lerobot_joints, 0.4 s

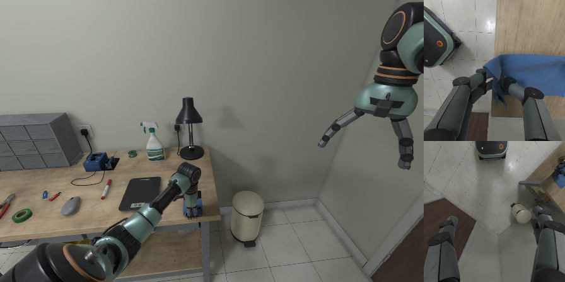R joints 114 -23 2 10 -115 -65, 604 11 1279, 0 0 -100, 0 100 0, 126, tips 0 -75 146, 12 74 147, -12 74 147. L joints 17 35 83 34 -101 -139, 492 459 819, 0 0 -100, 70 71 0, 0, tips 0 11 144, 12 -3 145, -12 -2 145. Torso joints 714. Camera 126 59 1501, 68 54 -50, 62 -78 0
{"right_j1.pos": 114.1, "right_j2.pos": -22.8, "right_j3.pos": 2.4, "right_j4.pos": 10.0, "right_j5.pos": -114.5, "right_j6.pos": -64.8, "right_grip.pos": 100, "right_thumb_x.pos": 0.0, "right_thumb_y.pos": -74.9, "right_thumb_z.pos": 145.6, "right_index_x.pos": 11.5, "right_index_y.pos": 73.6, "right_index_z.pos": 146.7, "right_middle_x.pos": -11.5, "right_middle_y.pos": 73.6, "right_middle_z.pos": 146.7, "left_j1.pos": 17.1, "left_j2.pos": 34.5, "left_j3.pos": 82.8, "left_j4.pos": 33.6, "left_j5.pos": -100.8, "left_j6.pos": -138.8, "left_grip.pos": 0, "left_thumb_x.pos": 0.0, "left_thumb_y.pos": 11.4, "left_thumb_z.pos": 143.9, "left_index_x.pos": 11.5, "left_index_y.pos": -2.7, "left_index_z.pos": 145.1, "left_middle_x.pos": -11.5, "left_middle_y.pos": -2.2, "left_middle_z.pos": 144.8, "t1.pos": 713.6}

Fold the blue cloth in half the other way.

{"right_j1.pos": 113.3, "right_j2.pos": -22.8, "right_j3.pos": 3.8, "right_j4.pos": 9.7, "right_j5.pos": -115.2, "right_j6.pos": -64.7, "right_grip.pos": 100, "right_thumb_x.pos": 0.0, "right_thumb_y.pos": -74.9, "right_thumb_z.pos": 145.6, "right_index_x.pos": 11.5, "right_index_y.pos": 73.6, "right_index_z.pos": 146.8, "right_middle_x.pos": -11.5, "right_middle_y.pos": 73.6, "right_middle_z.pos": 146.8, "left_j1.pos": 22.4, "left_j2.pos": 34.0, "left_j3.pos": 74.9, "left_j4.pos": 35.3, "left_j5.pos": -103.7, "left_j6.pos": -142.5, "left_grip.pos": 0, "left_thumb_x.pos": 0.0, "left_thumb_y.pos": 8.7, "left_thumb_z.pos": 143.0, "left_index_x.pos": 11.5, "left_index_y.pos": -0.4, "left_index_z.pos": 144.1, "left_middle_x.pos": -11.5, "left_middle_y.pos": -0.3, "left_middle_z.pos": 143.9, "t1.pos": 713.6}
